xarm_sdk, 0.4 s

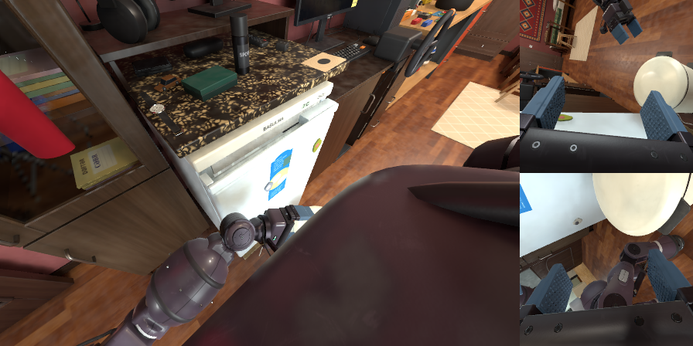R 153 -466 543, 66 39 -64, -55 -33 -77, 94. L 333 -236 730, -48 -81 -34, -8 43 -90, 94. Camera 284 -49 1187, 45 -40 -80, -66 -75 0
right.set_servo_cartesian([152.9, -466.3, 542.8, -129.8, -0.1, -59.4])
right.set_gripper_position(850)
left.set_servo_cartesian([333.0, -236.4, 730.2, -110.9, -15.6, 154.9])
left.set_gripper_position(850)

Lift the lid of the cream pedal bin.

right.set_servo_cartesian([130.8, -458.1, 500.3, -131.5, 0.0, -63.8])
left.set_servo_cartesian([343.7, -245.4, 687.0, -109.8, -21.6, 159.6])
